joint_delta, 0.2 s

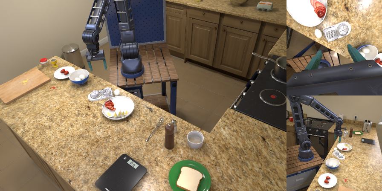R joints 1 -12 -29 134 -7 57 -26, 463 -296 1129, 0 0 -100, 0 -100 0, 82. Camera 1718 -60 1965, -75 2 -67, 10 99 -8

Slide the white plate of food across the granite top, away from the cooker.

R478526525506517472522460
